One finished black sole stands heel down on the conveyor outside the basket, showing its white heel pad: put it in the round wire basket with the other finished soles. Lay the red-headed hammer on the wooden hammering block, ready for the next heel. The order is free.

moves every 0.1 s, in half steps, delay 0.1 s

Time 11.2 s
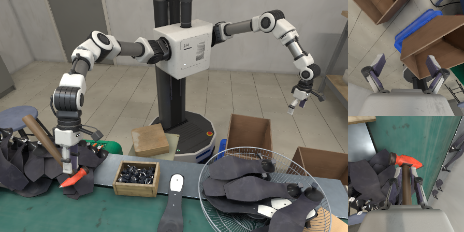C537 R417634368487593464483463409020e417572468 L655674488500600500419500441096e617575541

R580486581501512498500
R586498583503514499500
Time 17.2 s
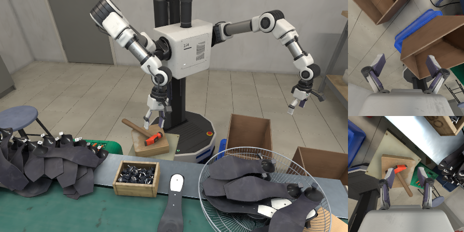C537 R476651427481596482413475458057e437548474 L655674488500600500419500441096e617575541

R538486390495532483504
R538490390494532485500
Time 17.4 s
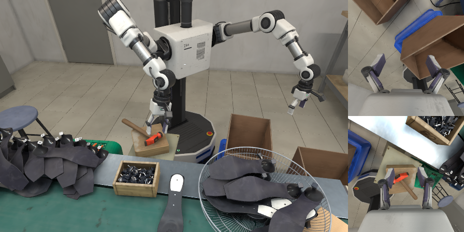C537 R480649416484597484407479469061e445548471 L655674488500600500419500441096e617575541

R539490393494532485500
R543490394494532485500
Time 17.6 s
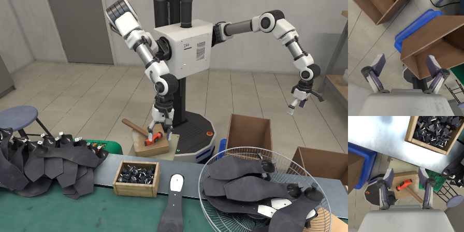C537 R484649405486598484403483480061e453551467 L655674488500600500419500441096e617575541

R543490394494530485505
R539492393494530485500
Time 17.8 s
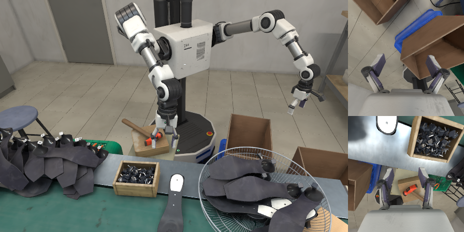C537 R488648394489598485401488491066e461555463 L655674488500600500419500441096e617575541

R536494392494532485500
R535496400494530485500
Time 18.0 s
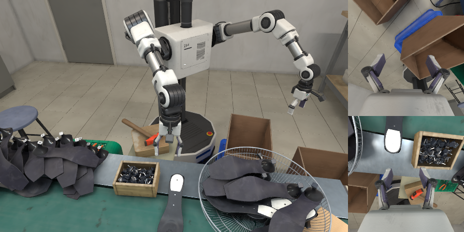C537 R491647386492599485400492499066e465557461 L655674488500600500419500441096e617575541

R534498414494526487500
R525498441495518490500
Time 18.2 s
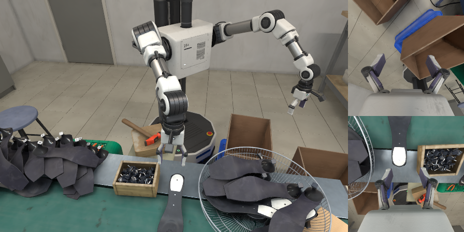C537 R495647374496599485401497512066e474569455 L655674488500600500419500441096e616575541

R514498465496512494505
R505498487
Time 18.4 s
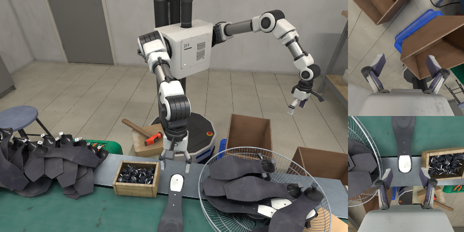C537 R497647369497599484401500516066e477574453 L655674488500600500419500441096e616574541

hold
R499498502498500499497
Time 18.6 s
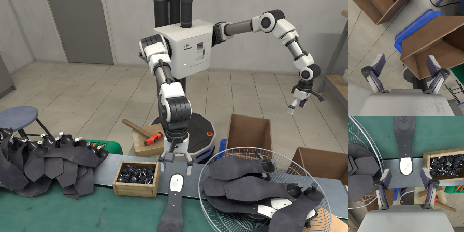C537 R498647369497599484401500517071e477575452 L655674488500600500419500441096e617574541

hold
R499498504
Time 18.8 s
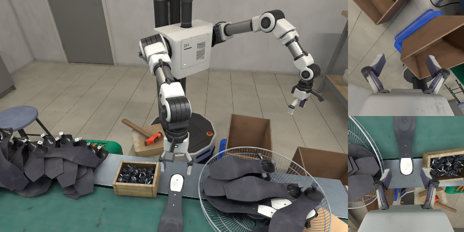C537 R497647369497599483401500517068e477575452 L655674488500600500419500441096e617575541

hold
R501496504
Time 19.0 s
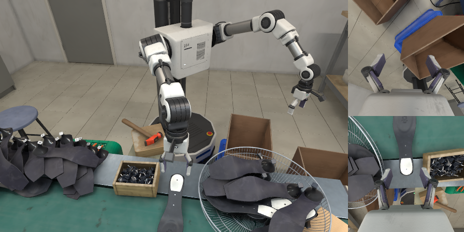C537 R497647369497599483401500517068e477575452 L655674488500600500419500441096e617575541

hold
hold
hold
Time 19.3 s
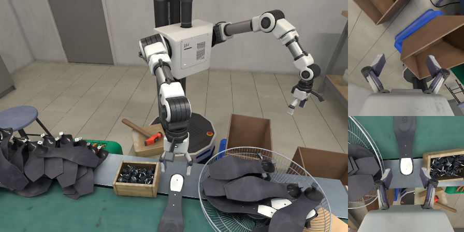C537 R498647369497599483401500517068e477575452 L655674488500600500419500441096e617575541

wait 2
R500494506
R499494508
hold
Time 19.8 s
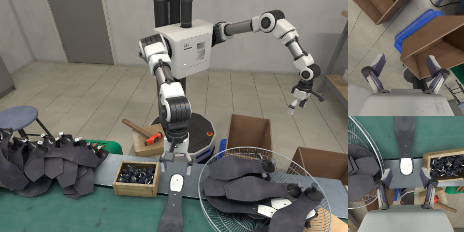C537 R498647369497599483401500517068e477574453 L655674488500600500419500441096e617575541

hold
hold
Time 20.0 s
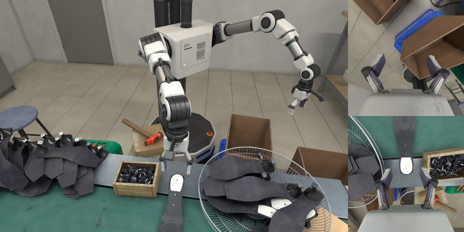C537 R498646369498599483401500517068e477574453 L655674488500600500419500441096e617575541

R500512500
R499530497500500500503
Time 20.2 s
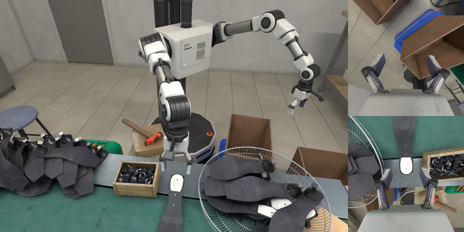C537 R497647369497599483401500517068e477575452 L655674488500600500419500441096e617575541

R499558496
R502576494500498500500
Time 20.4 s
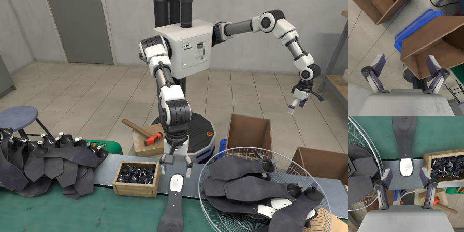C537 R497653368497599484401500517071e478578451 L655674488500600500419500441096e617575541

R500576494500498500496
R499564496
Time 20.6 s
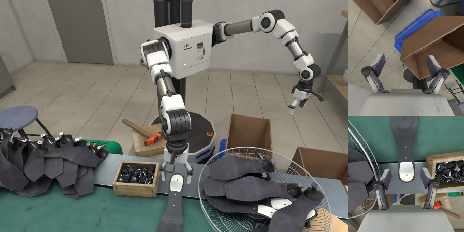C537 R498661367497599484401500516071e479584449 L655674488500600500419500441096e617575541

R499546497
R499532497
